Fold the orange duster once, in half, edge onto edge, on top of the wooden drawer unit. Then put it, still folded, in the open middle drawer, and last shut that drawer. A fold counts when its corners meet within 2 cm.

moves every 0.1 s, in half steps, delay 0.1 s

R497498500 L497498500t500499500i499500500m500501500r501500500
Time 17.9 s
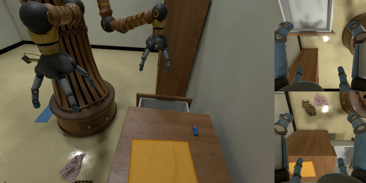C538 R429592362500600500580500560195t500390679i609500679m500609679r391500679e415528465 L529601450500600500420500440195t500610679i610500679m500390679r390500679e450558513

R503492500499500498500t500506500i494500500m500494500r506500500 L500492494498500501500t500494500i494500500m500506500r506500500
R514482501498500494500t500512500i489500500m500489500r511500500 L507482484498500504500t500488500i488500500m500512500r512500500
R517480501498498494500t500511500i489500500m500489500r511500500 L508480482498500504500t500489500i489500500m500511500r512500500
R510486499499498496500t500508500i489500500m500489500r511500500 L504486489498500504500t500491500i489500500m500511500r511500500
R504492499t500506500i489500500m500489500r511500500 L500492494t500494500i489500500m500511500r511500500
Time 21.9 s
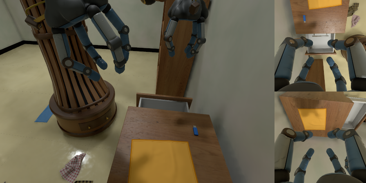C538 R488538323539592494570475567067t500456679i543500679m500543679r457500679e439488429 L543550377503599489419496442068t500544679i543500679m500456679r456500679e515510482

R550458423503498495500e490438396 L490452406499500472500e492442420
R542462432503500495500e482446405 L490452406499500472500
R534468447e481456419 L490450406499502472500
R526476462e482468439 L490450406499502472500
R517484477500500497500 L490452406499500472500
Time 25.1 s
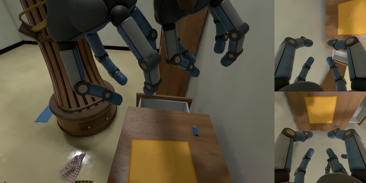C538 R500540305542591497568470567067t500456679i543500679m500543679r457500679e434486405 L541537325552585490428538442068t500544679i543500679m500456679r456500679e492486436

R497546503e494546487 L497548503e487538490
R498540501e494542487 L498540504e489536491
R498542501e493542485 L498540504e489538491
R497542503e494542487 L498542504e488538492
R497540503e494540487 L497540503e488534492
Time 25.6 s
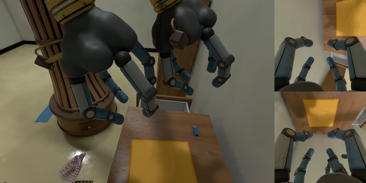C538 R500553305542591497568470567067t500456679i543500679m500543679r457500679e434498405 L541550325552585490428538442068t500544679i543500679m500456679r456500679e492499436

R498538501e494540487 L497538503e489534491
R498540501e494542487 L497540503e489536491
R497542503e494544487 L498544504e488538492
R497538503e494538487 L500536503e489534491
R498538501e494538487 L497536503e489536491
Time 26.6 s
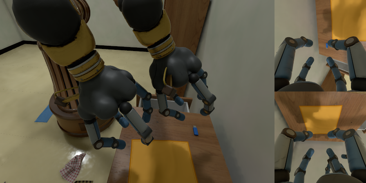C538 R500575305542591498568470567067t500456679i543500679m500543679r457500679e434519405 L541572325552585490428538442068t500544679i543500679m500456679r456500679e491519436

R498542501e494544487 L497540503e491538492
R498542501e494544487 L498542504e491540492
R497544503e494544490 L498544504e488540492
R497538503e494540490 L500538503e488534492
R500534503e495536488 L497534503e489532491
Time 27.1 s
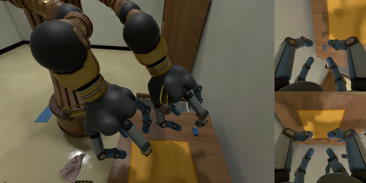C538 R500588305542591497568470567067t500456679i543500679m500543679r457500679e434533405 L541585325552585490428538442068t500544679i543500679m500456679r456500679e491533436

R498536501e495538488 L497538503e491536492
R498542501e495542488 L497542503e491538492
R498544501e495544488 L500542503e491540492
R498540501e495544488 L500538503e491538492
R497534503e495542488 L497534503e491536492
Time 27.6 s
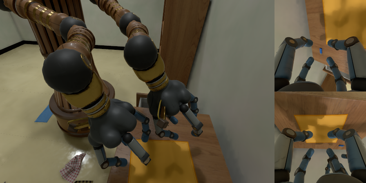C538 R500600305542591498568470567067t500456679i543500679m500543679r457500679e434545405 L541596325552585490428538442068t500544679i543500679m500456679r456500679e491545436

R497526503e495534488 L497526503e491532492
R498520501e495524488 L498520504e491520492
R498512501e495514488 L498512504e491510492
L498504501
hold
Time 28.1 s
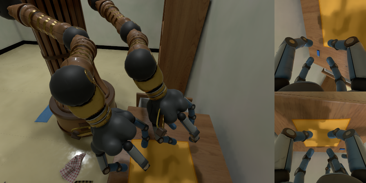C538 R500606305542591497568470567067t500456679i543500679m500543679r457500679e434550405 L541602325552585490428538442068t500544679i543500679m500456679r456500679e492551436

hold
hold
R508510501 L508510501499506498500
R521522500500498500500 L519524497499514498500
R533536498 L530542492499522496500
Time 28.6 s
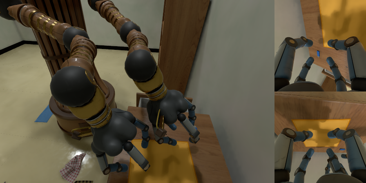C538 R501606305542591497568470567067t500456679i543500679m500543679r457500679e434550405 L541603324553584489427538443068t500544679i543500679m500456679r456500679e492552436

R538544499499498498500 L535550489498528494500
R530544498 L529550491498522494500
R518540500 L517546496497512497500
R506532500 L504538499
R500526503 L498530501
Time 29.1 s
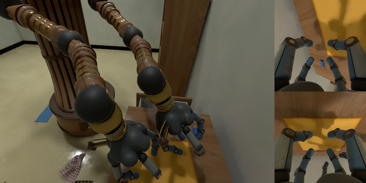C538 R509618304542591498567470568067t500456679i543500679m500543679r457500679e430552398 L549616321552582479419540457068t500544679i543500679m500456679r456500679e494558440

R498518501 L497522503
R498514501 L497514503
L498506504
R497502503
L500498503
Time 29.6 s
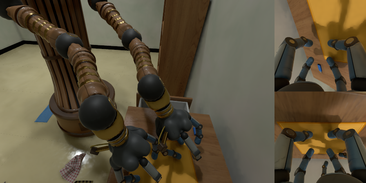C538 R509623304542591498567470568067t500456679i543500679m500543679r457500679e429554398 L549622321553582478419540457068t500544679i543500679m500456679r456500679e493561440

hold
hold
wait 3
L498496501
hold
hold
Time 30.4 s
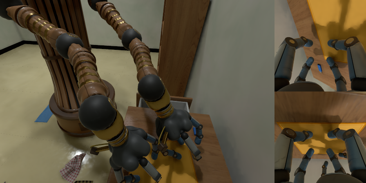C538 R509623304542591498567470568067t500456679i543500679m500543679r457500679e429555398 L550622321553582478419540457068t500544679i543500679m500456679r456500679e493560439

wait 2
R498498501 L500500503
R498500501
L500500503
L501500502
R498498501 L501502502
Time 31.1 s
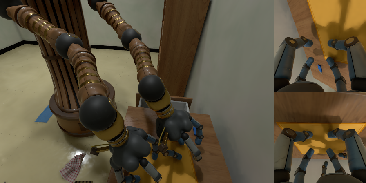C538 R510624304542591498567470568067t500456679i543500679m500543679r457500679e429555397 L550623321553582478419540457068t500544679i543500679m500456679r456500679e492560439

R500500503
hold
R497498503
hold
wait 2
R498500501 L500500503
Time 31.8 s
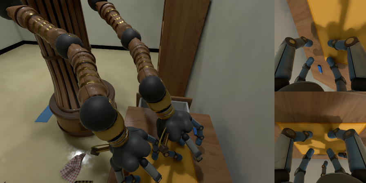C538 R510624304542591498567470568067t500456679i543500679m500543679r457500679e429555397 L550623320553582478419540457068t500544679i543500679m500456679r456500679e492560439

R500502503 L500502503
L501502502
L501502502
R498500501
hold
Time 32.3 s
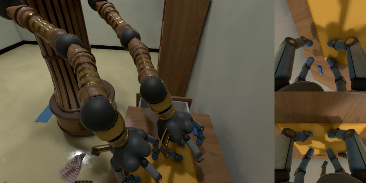C538 R510624304542591498567470568067t500456679i543500679m500543679r457500679e428555397 L551624320552582478419540457066t500542678i543500679m500456679r456500679e491559438

Lt500502501
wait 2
R498502504 L498502504t500503501
R498504504 L498504504
R496504511 L496504511
R491504521 L491504521
R488504532i501500500 L488504532t500504501
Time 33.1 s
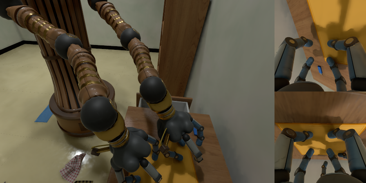C538 R510625304542591497567471568066t500457678i543500679m500543679r457500679e429555398 L551624321552582477419540457066t500542678i543500679m500456679r457500679e492560439

R484502537t500498501 L485504541
R483502541i502500500 L485504544
R483502541 L484504543t500504501
R483504541t500498501i501500500 L483504541
R481504540e510514536 L483504541
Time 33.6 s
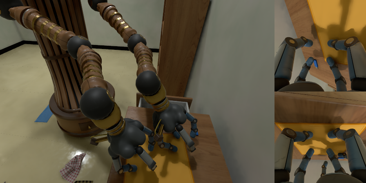C538 R507625314543590497567471568067t500457679i544500679m500543679r457500679e434562412 L547624330552582477419539457067t500543678i543500679m500456679r457500679e501571450

R483504541 L483504541
R483504541 L484504540t500504502e515520530
R483504541t500498501 L484504540
R483504538t500497501 L484504540
R485504531 L486506533
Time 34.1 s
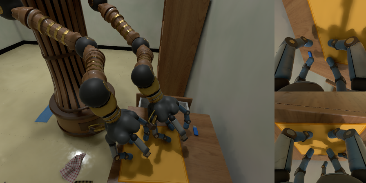C538 R502625325543590497567471568067t500457679i544500679m500543679r457500679e437568427 L543624341552582477419540457068t500544679i543500679m500456679r457500679e506580462

R488504523 L490506525
R493504514 L493506514
Lt500504501
hold
hold
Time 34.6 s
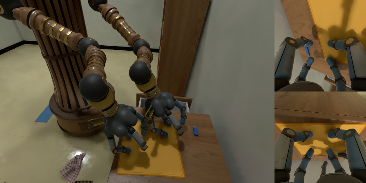C538 R500625329542591497567471568067t500456679i544500679m500543679r457500679e437570430 L541624345552582477419539457067t500543679i543500679m500456679r457500679e507582465

R497500500 L500498503
R497496500 L498490501
R497492500 L499484493t500504501
R497490500502500499500 L499478480502496499500t500501500
R496492498t500501500 L500482460501486502500t500498499
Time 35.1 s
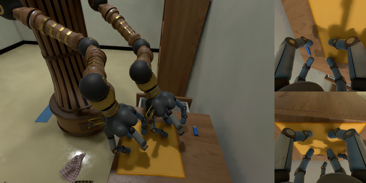C538 R501624329542591498567470568069t500454680i544500679m500543679r457500679e438569430 L542621344553582479420540456071t500547680i543500679m500456679r457500679e506579462

R495494497502500499500t500502499e503488485 L500492442503478503500t500497499
R495498497503500500500 L499500440503478503500t500497499
R496500498 L498500449503480503500
L499500459501482502500t500499500
R497502500502498499500 L498502473500490500500
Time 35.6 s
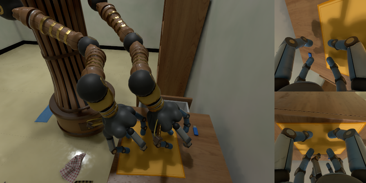C538 R500623328542591499567469568067t500456679i544500679m500543679r457500679e438567429 L542621331552585491427539443068t500544679i543500679m500456679r457500679e495566443

R497504500 L498508486
R498506501500500500500 L499512496
R500504503 L497510500
R498504501 L498508501
R498504501 L500508503
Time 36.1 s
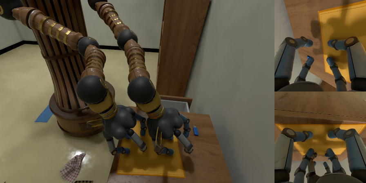C538 R500625328542591499567469568066t500457678i544500679m500543679r457500679e437568428 L542624327553584492429539441066t500542678i543500679m500456679r457500679e487561436

L500506503
Lt500503501
Rt500498501
Lt500504501
R498504501t500501501i497500500m500496500r504500500 Lt500500501i497500500m500503500r503500500
R497504503t500503501i495500500m500494500r506500500 L498506504t500498501i495500500m500505500r504500500
R496506501t500504501 L497506505r504500500
R494506502t500504500i495500500m500494499r506500499 L495508507t500497501i495500500m500505500r504500500
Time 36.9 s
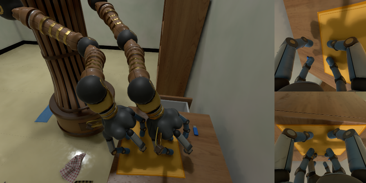C538 R499625328542591499567470568061t500460678i542500679m500540679r460500679e437568428 L542624327553585491429538441062t500540678i541500679m500458679r459500679e487561436

Rt500504500i495500500m500494499r506500499 L495508507t500497501i495500500m500505500r504500500
R495506504t500504501i495500500m500495500r505500500 L495508507t500497501i495500500m500505500r504500500
R494506502i495500500m500496500r504500500 L495508507t500497501i495500500m500505500r504501500
Rt500503501i495500500m500496500r504500500 L494508505t500497501i495500500m500505500r504501501
R497506503t500503501i496500500m500495500r505500500 L495508504t500497501i495500500m500505500r504501501
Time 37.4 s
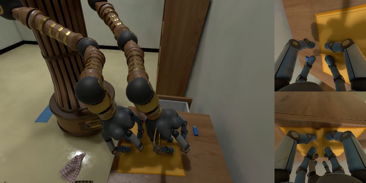C538 R498626328542591499567470568043t500469678i533500679m500532679r468500679e437569428 L541625327553584491429538441045t500531678i533500679m500466679r466499678e487563437

R494506502t500503501i495500500m500495500r505500500 L495508504t500498501i495500500m500505500r504501501
R494508502t500503501i496499500m500495500r505500500 L497508505t500498501i495500500m500505500r504501500
R494508502t500503501i496499500m500495500r505500500 L495508507t500498501i495500500m500505500r504501500
R494506502t500503501i496499500m500495500r505500500 L495508507t500498502i495500500m500505500r504501501
R494506502t500503501i497499501m500495500r505500500 L495508504t500498502i495500500m500505500r503501501
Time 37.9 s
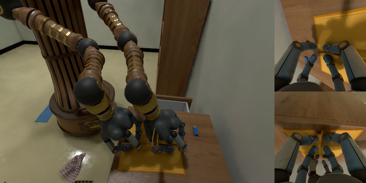C538 R497626328542591499566469568028t500478678i526501678m500525679r475500679e437570429 L540626328553584491429539441030t500523677i526500679m500473679r474499678e487564437

R494506502t500503501i497499501m500495500r505500500 L495508504t500498502i494500500m500506500r503501501
R494508502t500503501i497499501m500495500r505500500 L494508505t500497501i494500500m500506500r504501501
R496508501t500503501i496499501m500495500r505500500 L495508507t500497501i494500500m500506500r504501501
R496508501t500503501i497499501m500494500r506500500 L495508507t500497501i494500499m500506499r504501500
R493508501t500503501i497499501m500494500r506500500 L495508504t500497501i494500499m500506499r504501500
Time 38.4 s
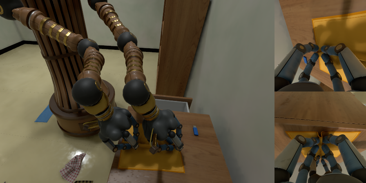C538 R496627329542591499566469568014t500485678i519501678m500519679r481500679e437571429 L538627328553584491429539441015t500516678i519500679m500481679r481499678e487564438

R493508501t500503501i496498500m500494499r506500499 L495510504t500497501i494500499m500506499r504501500
R494508502t500503501i497498501m500494499r506500499 L494508505t500498501i495500500m500505500r503501501
Rt500503501i496498501m500494499r506500499 Lt500498501i495500500m500505500r503502501
R497508503t500498500i496497500m500494499r506500499 L500508506t500497501i494500500m500505500r504502501
Rt500498500i500497500m500493499r508500499 L501508504501500502500t500496501i493501499m500507499r505502500
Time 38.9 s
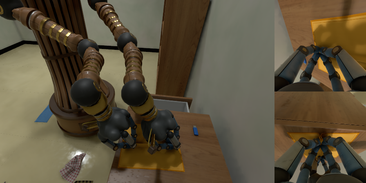C538 R495627328543590499566469568003t500490679i514503679m500513680r487500680e436571429 L537627328553584491429539441003t500510679i513499680m500487680r487498679e487565438

Rm500491500r510500500 Lt500500499i490501500m500509500r501503499
R497508500m500490499r511500499 Lt500501499i489501499m500510500
Rt500501500i497498499r511500496 Lt500497499i489501497m500511498r504503498
Rt500506497i490498495m500486490r516500490 Lt500491497i485500490m500514490r512503495
Rt500510494i482498490m500479484r523501485 L500510506t500487493i478500484m500521484r519503490
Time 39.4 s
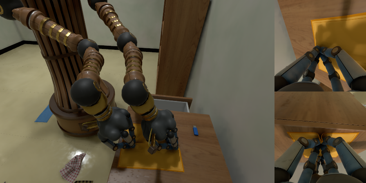C538 R495627329543590500566469568001t500489678i514502679m501510683r491499683e436571429 L537627328553585491429538442000t500509679i511500684m500489684r487497680e487565438

Rt500513492i479498487m499476482r526501483 Lt500484491i473500481m500525481r524503486
Rt500512493i480497488
R497498503m499476484r526500484 L502500506i473501483
R498488501 L502490506
R498472501 L501472504m499524484
